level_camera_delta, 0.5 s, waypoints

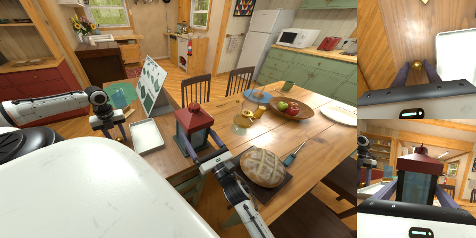R 75 389 360, -43 -17 89, 90 0 44, 112. L -306 486 388, 0 100 0, 90 0 45, 50. Base. Head 45 41. Camera 500, 0 66 75, 100 0 0

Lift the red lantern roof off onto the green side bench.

R500500500500500500493 L503451501 B500500500 E500500
